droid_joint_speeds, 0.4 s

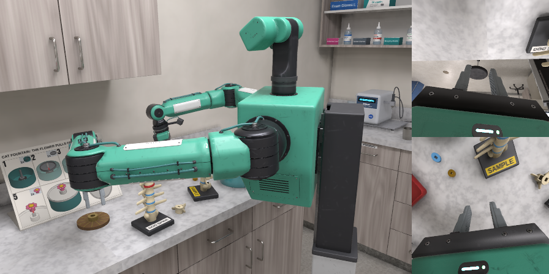R joints 90 44 -96 92 95 -98 23, 590 -270 163, -23 -11 -97, -44 90 0, 38. L joints 86 26 -93 77 92 -111 -172, 622 204 155, -34 31 -89, -67 -74 0, 38. Torso joints 766. Base. Camera -117 1036 679, 36 -89 -28, -93 -37 -3

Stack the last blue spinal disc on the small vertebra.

[0.02, 0.29, -0.16, 0.10, -0.21, 0.03, -0.83, 0.65, 0.02, 0.00, 0.01, 0.01, 0.01, -0.02, 0.00, 0.66, -0.014, 0.000, 0.000, 0.000]
